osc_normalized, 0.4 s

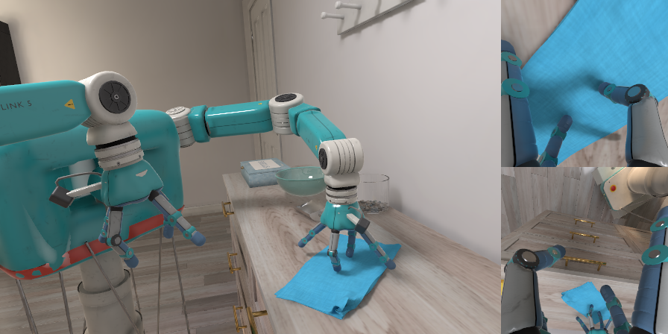R 384 -109 1018, 8 12 -99, -21 97 10, 64, tips 0 -39 123, 95 0 110, 0 39 123, -90 0 114. L 547 225 878, -1 1 -100, -2 -100 -1, 50, tips 0 32 123, 93 0 111, 0 -32 123, -96 0 109. Camera 788 -381 1215, -59 78 -20, 80 59 -9

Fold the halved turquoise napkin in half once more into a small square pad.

[0.000, 0.000, 0.000, 0.000, 0.000, 0.000, -0.03, 0.000, 0.000, 0.000, 0.000, 0.000, 0.000, 0.000, 0.000, 0.000, 0.000, 0.000, 0.000, -0.002, -0.006, -0.042, 0.000, 0.000, 0.000, 0.21, 0.000, 0.000, 0.000, 0.000, 0.000, 0.000, 0.000, 0.000, 0.000, 0.000, 0.000, 0.000]
